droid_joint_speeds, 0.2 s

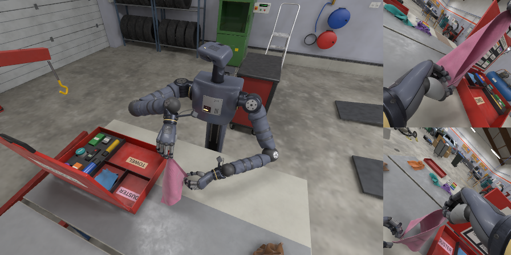R joints 88 28 -62 107 50 -89 54, 582 -44 363, 25 6 -97, 93 24 26, 0, tips 15 44 122, 21 54 124, 4 54 125, -12 51 121, -28 54 109. L joints 21 36 -43 107 63 -20 59, 515 6 124, -1 -97 -26, -100 1 0, 19, tips 15 -32 123, 21 -64 125, 4 -66 125, -13 -66 122, -27 -68 110. Torso joints 707. Base. Camera 1011 228 982, -69 -28 -67, -38 92 1

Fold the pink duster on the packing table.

[0.00, 0.00, 0.00, 0.00, 0.00, 0.00, 0.00, 1.00, 0.000, 0.000, 0.000, 0.000, 0.000, 0.000, 0.000, 0.000, 0.000, 0.000, 0.000, 0.000, 0.000, 0.000, 0.000, -0.02, -0.10, 0.01, -0.02, -0.12, -0.03, 0.04, 0.77, 0.000, 0.000, 0.000, 0.000, 0.000, 0.000, 0.000, 0.000, 0.000, 0.000, 0.000, 0.000, 0.000, 0.000, 0.000, 0.000, 0.000, 0.000, 0.00]
